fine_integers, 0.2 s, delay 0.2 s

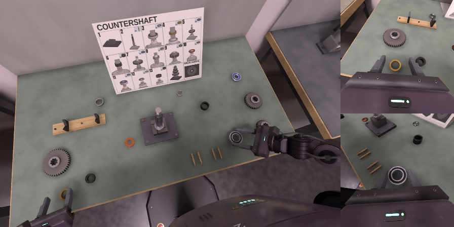R 289 -238 895, 46 61 -65, 79 -61 -1, 54. L 251 461 913, 76 9 -64, 12 -99 0, 65. Base. Camera 222 103 1577, 33 -13 -94, -26 -96 5
28901,-23767,89464,-22928,-11223,-10600,5379,25067,46093,91295,-27994,-1693,-13065,6542,0,0,0

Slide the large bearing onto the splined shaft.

34136,-20650,93607,-22139,-12205,-10234,4380,25065,46132,91272,-28005,-1699,-13058,6542,5,3,0
